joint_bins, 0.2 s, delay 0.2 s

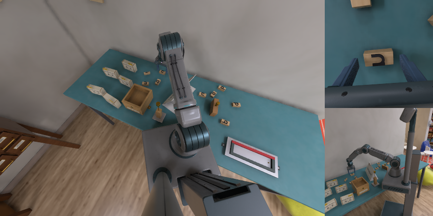R joints -2 62 -8 67 9 51 33, 710 -19 35, 0 0 -100, 64 76 0, 76. Torso joints 615. Base. Head -12 63. Camera -15 137 746, 44 -9 -89, -21 -98 0

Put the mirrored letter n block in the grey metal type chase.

128 128 128 129 128 127 128 176 128 128 128 128 128 128
